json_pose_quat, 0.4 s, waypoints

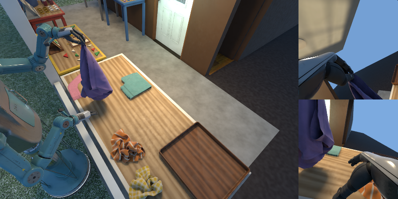R 412 -119 1039, 20 47 -86, 97 -22 11, 96, tips 15 -12 123, 21 106 124, 4 106 125. L 580 92 1443, 57 -48 -66, -51 43 -75, 0, tips 17 -43 123, 21 -56 126, 5 -53 124. Base. Camera 368 -845 1970, 41 49 -77, 80 -60 4
{"right": {"position": [0.412, -0.119, 1.039], "rotation": [0.120, -0.746, -0.611, -0.235], "gripper": 0.096, "thumb": [0.015, -0.012, 0.123], "index": [0.021, 0.106, 0.124], "middle": [0.004, 0.106, 0.125]}, "left": {"position": [0.580, 0.092, 1.443], "rotation": [0.174, -0.385, 0.826, -0.372], "gripper": 0.000, "thumb": [0.017, -0.043, 0.123], "index": [0.021, -0.056, 0.126], "middle": [0.005, -0.053, 0.124]}, "base": [0.000, 0.000, 0.000]}

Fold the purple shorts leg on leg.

{"right": {"position": [0.411, -0.114, 1.036], "rotation": [0.179, -0.743, -0.538, -0.356]}, "left": {"position": [0.579, 0.091, 1.418], "rotation": [0.167, -0.389, 0.832, -0.359], "thumb": [0.020, -0.073, 0.105], "index": [0.019, -0.029, 0.112], "middle": [0.005, -0.043, 0.119]}}
